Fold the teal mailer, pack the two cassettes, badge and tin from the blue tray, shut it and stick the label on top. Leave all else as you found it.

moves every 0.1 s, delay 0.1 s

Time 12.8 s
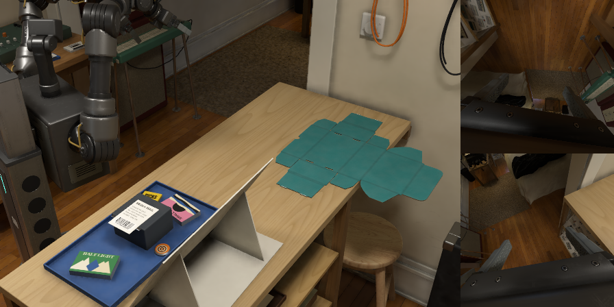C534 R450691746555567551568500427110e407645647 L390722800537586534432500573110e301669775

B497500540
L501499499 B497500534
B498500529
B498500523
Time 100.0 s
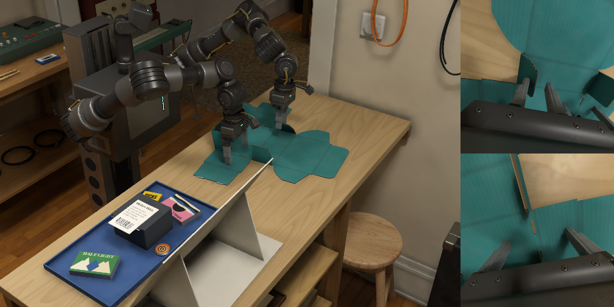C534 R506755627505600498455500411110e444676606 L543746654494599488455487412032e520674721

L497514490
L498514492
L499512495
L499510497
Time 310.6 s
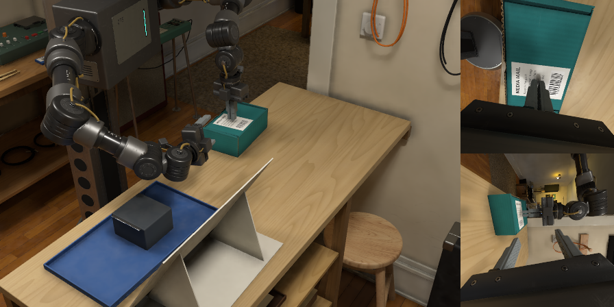C534 R486715604537507593486402513070e397676552 L503734650503600498586497448003e505645709

L501505499e498497498
L500506501
L500504501
L500504501
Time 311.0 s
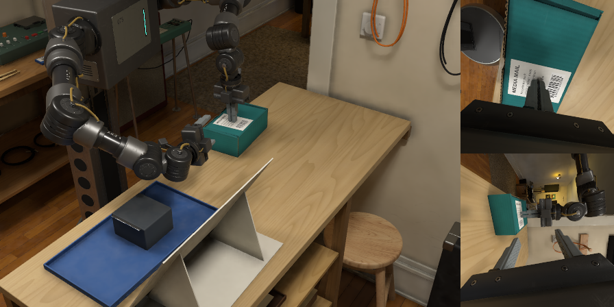C534 R486715604537507593486402513070e397676552 L503736650503600499588497452003e505645708

L501503500
hold
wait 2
L501502500500500500511
L501502500500500500523
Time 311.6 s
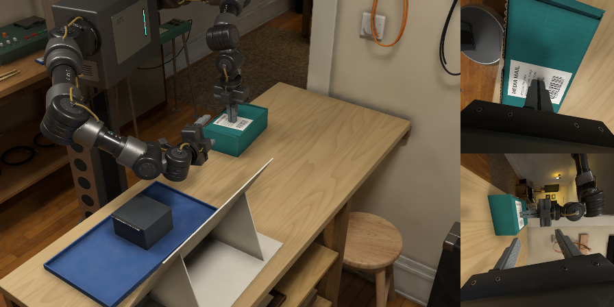C534 R486715604537507593486402513070e397676552 L503737650503600499588497452003e505645708

hold
hold
L500502500
L500502500500500500511
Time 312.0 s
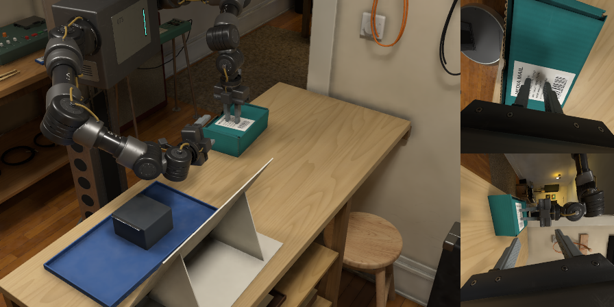C534 R486715604537507593486402513070e397676552 L503737650503600498588497452026e505645708

hold
L501502500500500500512
hold
L501502500500500500511
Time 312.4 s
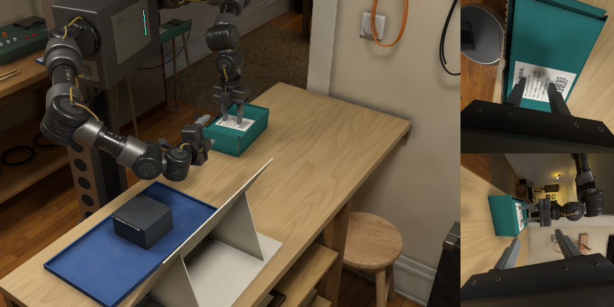C534 R486715604537507593486402513070e397676552 L503737650503600498588496452049e505645708

hold
L500502500500500500512
hold
L500502500500500500512
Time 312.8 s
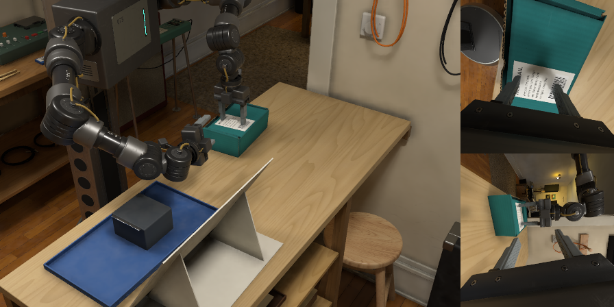C534 R486715604537507593486402513070e397676552 L503737650503600498588496452072e505645708

hold
L500502500500500500511
hold
L500502500500500500512
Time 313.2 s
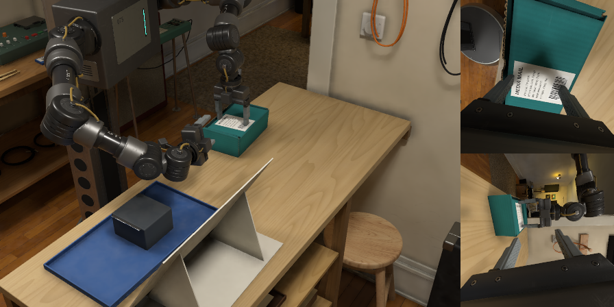C534 R486715604537507593486402513070e397676552 L503737650503600498588497452095e505645708

hold
hold
hold
L501500500
L501498501
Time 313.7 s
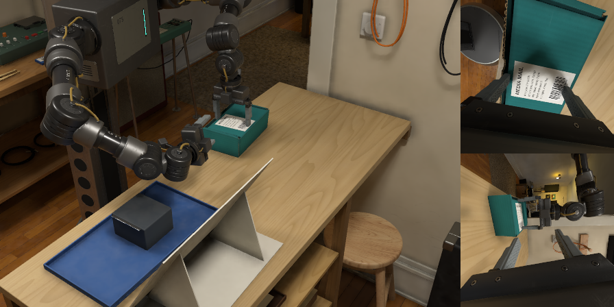C534 R486715604537507593486402513070e397676552 L503737650503600498588496452106e505645708

L501495501
L500493500
L499491500
L499491500
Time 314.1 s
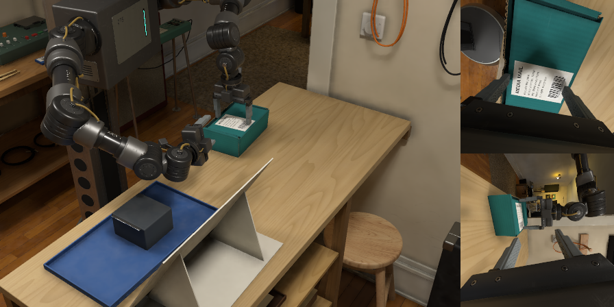C534 R486715604537507593486402513070e397676552 L503734650503600498588496452106e505644709

hold
hold
hold
R495503509498502502494 L504499498500500500486
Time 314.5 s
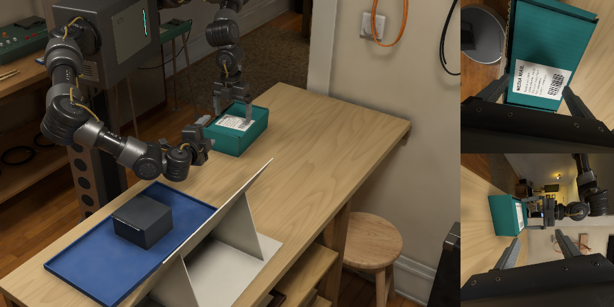C534 R486715604537507593486402513070e397676552 L503733650503600498588496452106e505643709

R490505519497504504485 L507499496500500500465
R484508528496506506500e486485495 L510498495
R480511532495508507490 L512499495499500499460
R479512534494509508500 L514499494499500499468
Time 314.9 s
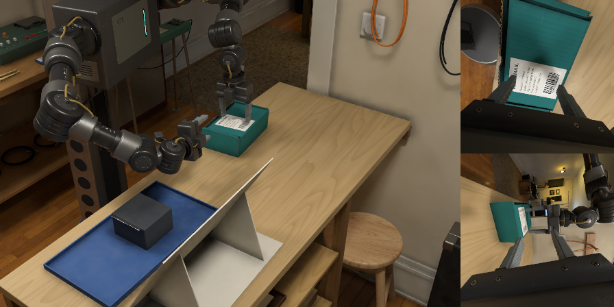C534 R481718614543514589495402518045e392671551 L507733648503600498588496452068e504643708

R479511534494508508491e482498497 L514499493500500499460
R478511534495508508500 L515499493
R478511534495508508490 L515499493499500499472
R479512533494508508500 L514500494
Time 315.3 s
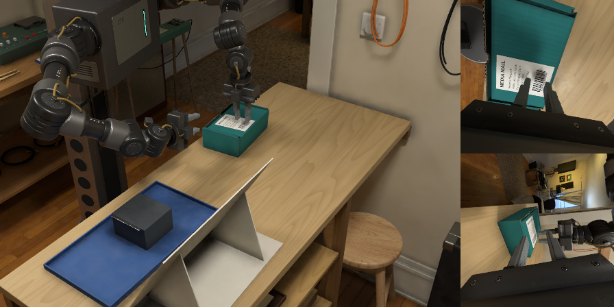C534 R473723628551525582508403525026e386671550 L513732645504600498588495452013e502644705

R482514535494508508491 L512502495499500499494
R489517536494509508500 L509504496
R496521536494509508492 L507505497500500500495
R507523533494509507500e541512510 L505505498
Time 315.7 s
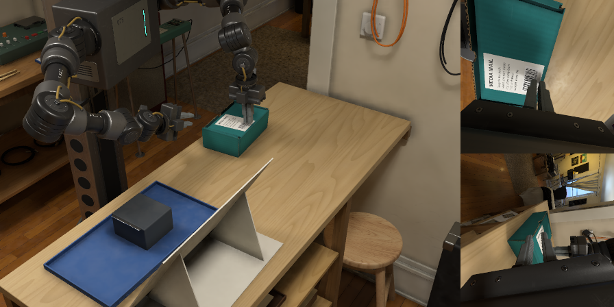C534 R469729643557538573523407530009e391674551 L516734643505600497588495452000e501646703

R516523531494508506500 L504505499
R520522528494507505500
R519522524495506504492 L501502500
R518517517496505503500 L500501500
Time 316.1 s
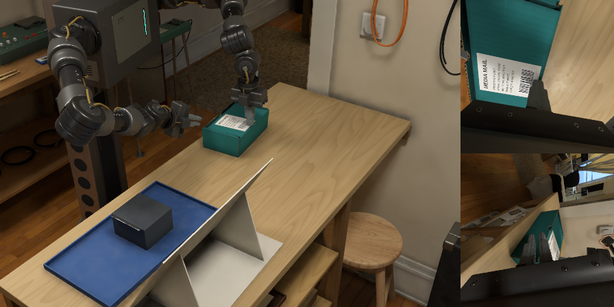C534 R476739654560548564533412534000e410680556 L518735643504600497588495452000e501647702

R517513512497504502500 L499503499
R513508508 L500504500
R511506505 L500503500
R508503503
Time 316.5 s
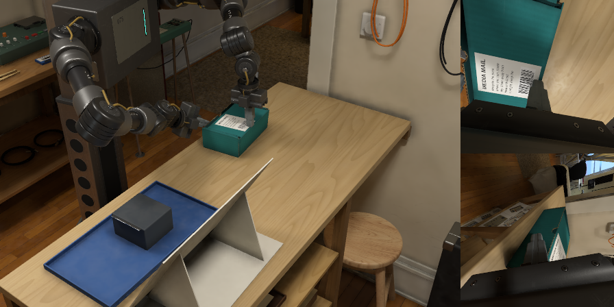C534 R482743657562550561536414535000e418682560 L517736643505600497588495452000e501648702

R506502502e508499504 L500501500
R503501502
hold
hold
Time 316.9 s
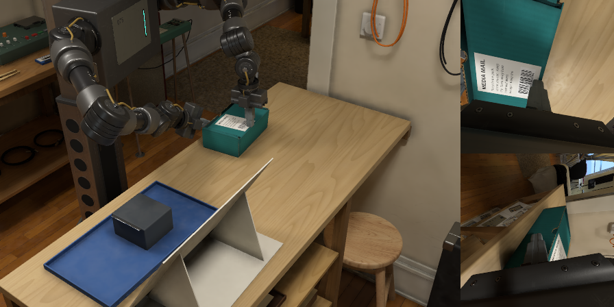C534 R484743658562550561536414535000e420682561 L517736643505600497588495452000e500648702

hold
L499501500
L498501500
L497502500
L495502501
L494502502
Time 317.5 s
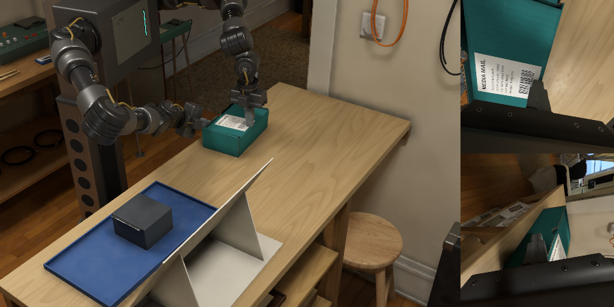C534 R484743658562550561536414535000e420682561 L517736643505600497588494452000e501648702

L493502502
L492502503e501496503
R501500500 L491502504
L489503506
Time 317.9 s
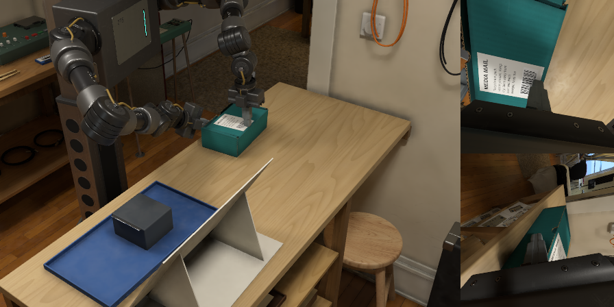C534 R484744658562550561536414535000e420682561 L514736644505600497588494452000e501646704

L488503506
L487504507
L486504507
L485504507
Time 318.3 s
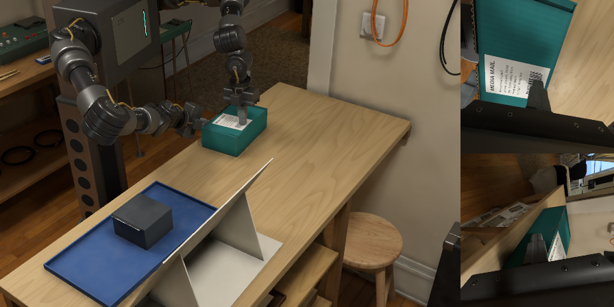C534 R484744658561550561536414535000e420682561 L510736646506600497588493452000e503645706

L485504507
L485504507
L485504508
L484504508
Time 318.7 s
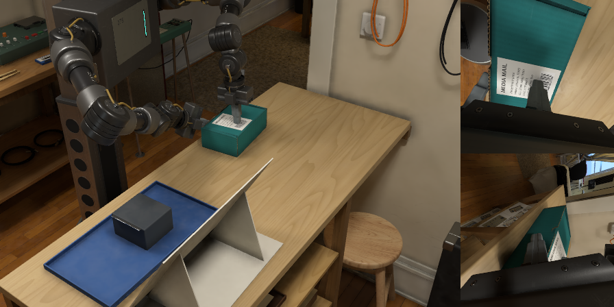C534 R483744658561550561536414535000e420682561 L506736649506600496588493452000e505645708

L484504507
L485504506
L485504506
L485504506
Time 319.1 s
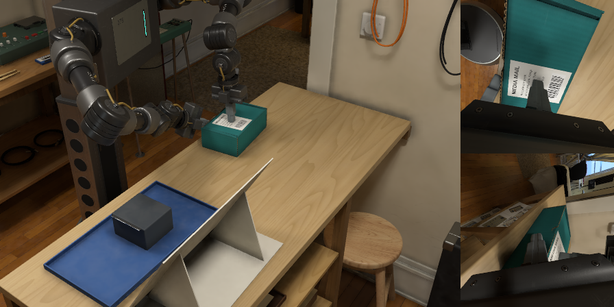C534 R484744658561550561536414535000e420682561 L501737651506600497588493452000e506645710

L484503507
L485503507
L486503507
L487504507
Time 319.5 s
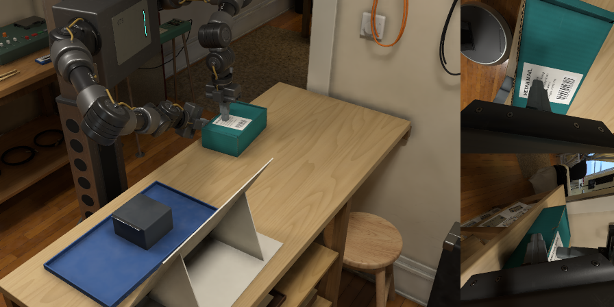C534 R484743658561550561536414535000e420682561 L496737654506600497588494452000e506645711

L487504506
L491504505
hold
hold
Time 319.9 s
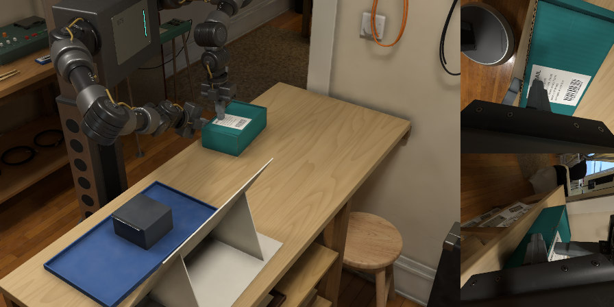C534 R483743658561550561536414535000e420682561 L493737655506600497588493452000e507645711

hold
hold
hold
L496504502
L495504503
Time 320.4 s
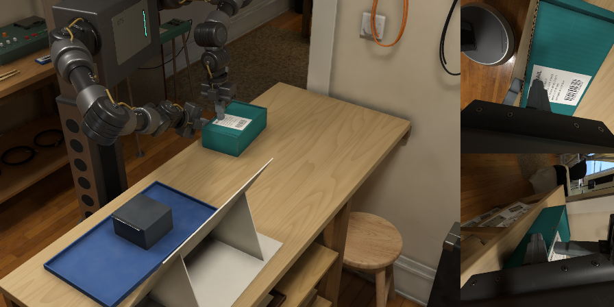C534 R484743658561550561536414535000e420682561 L493737655506600497588494452000e507645711

L494504503
L494505503
hold
L496505502
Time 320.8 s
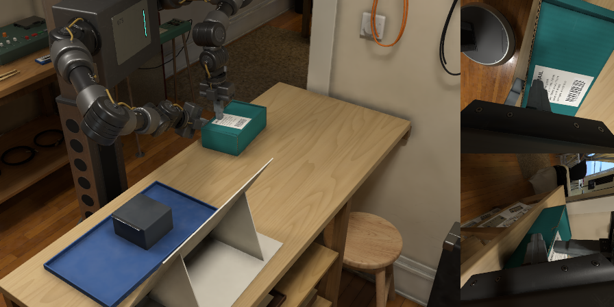C534 R483743658561550561536414535000e420682561 L491737656506600497588493452000e507645711

hold
hold
hold
L498501501
L499498501
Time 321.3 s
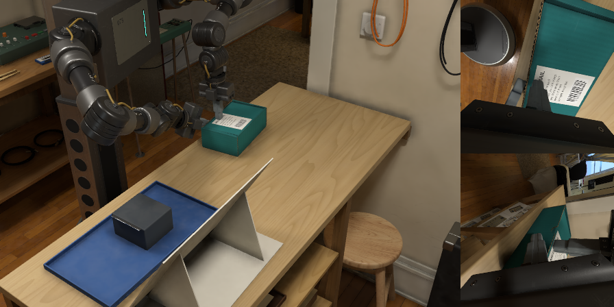C534 R483743658561550561536414535000e420682561 L491737656506600497588494452000e507645711

L501492500500500500500
R499500500 L503486500500500499516
R493497499 L503480501499500498500e498481504
R487494497500500500514 L505476502499500498537e496474507
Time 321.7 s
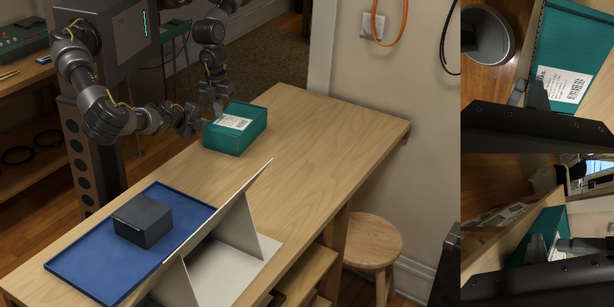C534 R484743658562550561536414535000e420682561 L492734657506600497587493452000e506641712

R484490493500499500508 L509470505498500497500
R482488488501499499519 L513468509498500497540
R482482481501498499500 L519468513499500497528
R482478476501496499528 L522471516499500498533
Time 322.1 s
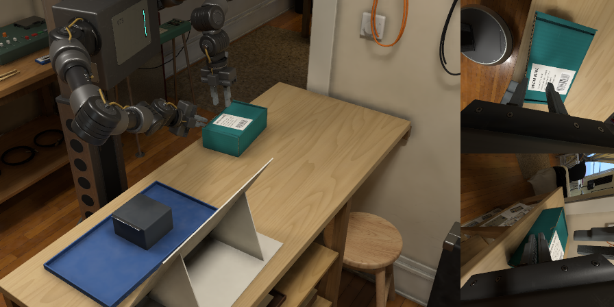C534 R477739654562549561535413535010e410679556 L496721659510599494587489452051e506631719

R484475471501495499500e460472483 L523473517499500498500e503479525
R485475469502496499521 L523474517499500498521e500476524
R491476468502496499500 L521476516499500498500
R497477465502496499525 L519478514499500498512
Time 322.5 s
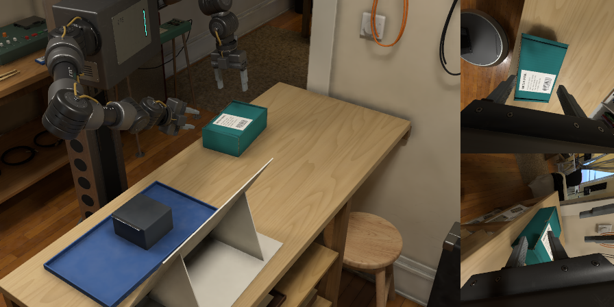C534 R470729643559547566531412535053e393668551 L505710665513599493587485452093e507622729

R506479462501497499500 L516482512
R512482462501497499524 L514485510500499499507
R515485463502497499500 L511487509500499499500
R514487466502498499515 L509489507500500499500
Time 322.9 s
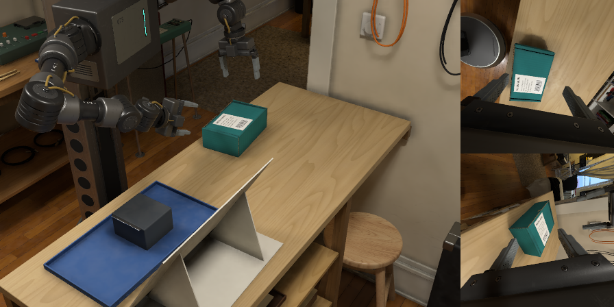C534 R472721627557545569528411535091e382663549 L512703670514599492587483453110e508618735

R513488471501499499500e494493500 L505494504
R511489475501499499507 Le498496502
R509492481
R506494485500499500500
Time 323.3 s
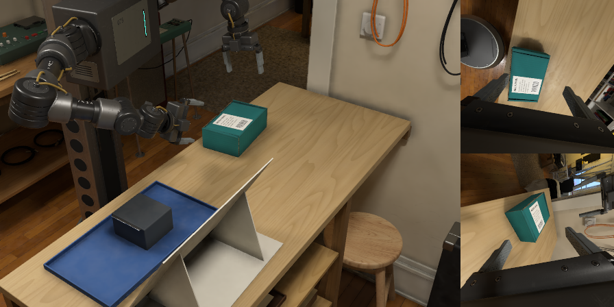C534 R476716616556543571526410534110e380661549 L514701671515599492586483453110e507617736

R503497491500499500500
hold
hold
hold
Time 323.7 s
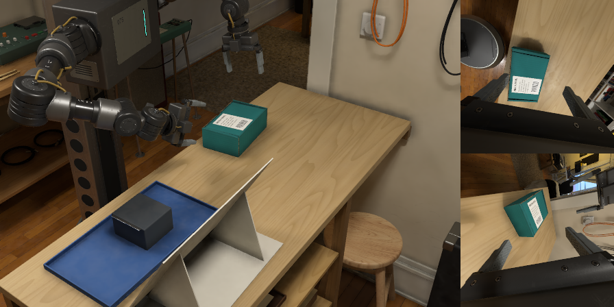C534 R477715612555543572526410534110e380660549 L514701671515599492586483453110e507617736

hold
hold
hold
hold
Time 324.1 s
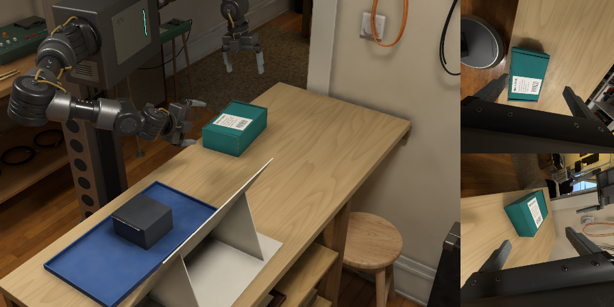C534 R477715612555543572526410534110e380660549 L514701671515599492586483453110e507617736

hold
hold
hold
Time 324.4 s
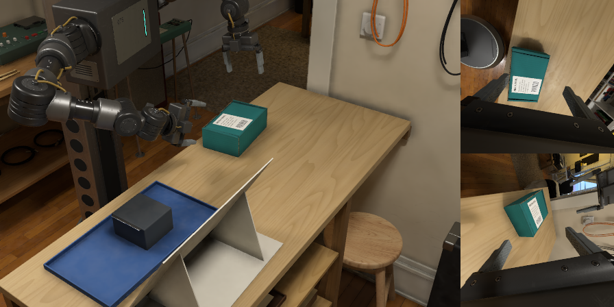C534 R477715612555543572526410534110e380660549 L514701671515599492586483453110e507617736

hold
hold
hold
hold
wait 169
done
